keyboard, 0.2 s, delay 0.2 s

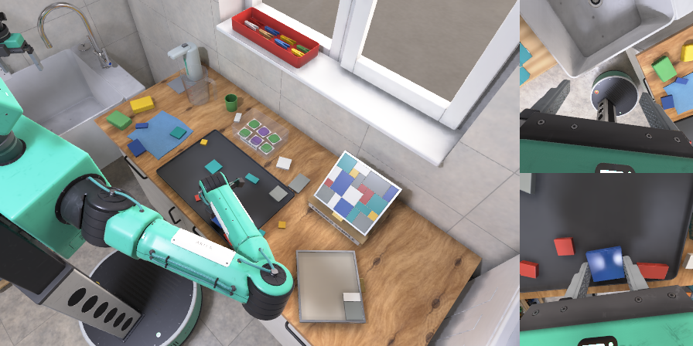R -137 1037 513, 0 100 -1, 76 0 -65, 51. L -854 762 976, 0 100 0, 100 0 9, 110. Base. Camera 1065, 0 83 56, 100 0 0

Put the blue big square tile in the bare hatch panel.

R> d40 r13 s17 q4 x5
